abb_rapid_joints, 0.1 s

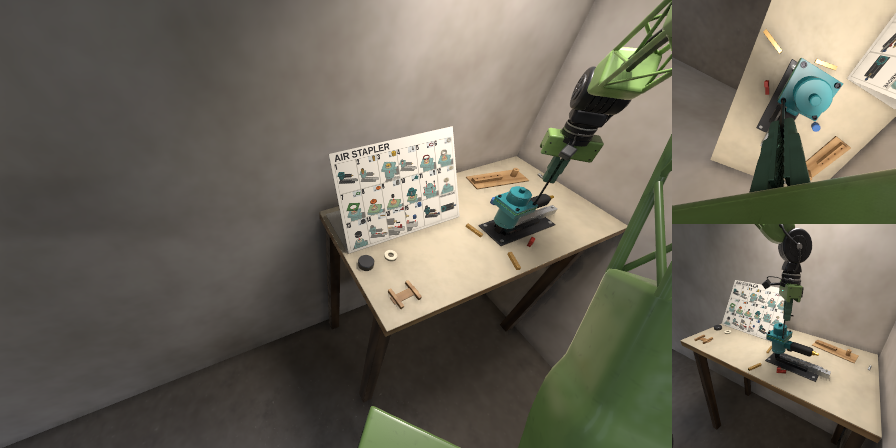R joints 3 32 98 -1 51 -3, 837 -49 210, -2 -1 -100, 0 100 -1, 4. Torso joints 589. Base. Head 23 45. Camera 15 227 692, 65 28 -71, 40 -92 0
MoveAbsJ [3.4,31.7,98.3,-0.7,51.3,-2.7], vmax, fine, tool0;
g_MoveTo 4.4;
Set_torso [588.5];
Set_base [0.0,0.0,0.0];
Set_head [23.3,44.9];

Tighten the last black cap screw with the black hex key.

MoveAbsJ [3.6,31.8,98.3,-0.5,51.3,3.2], vmax, fine, tool0;
g_MoveTo 0.0;
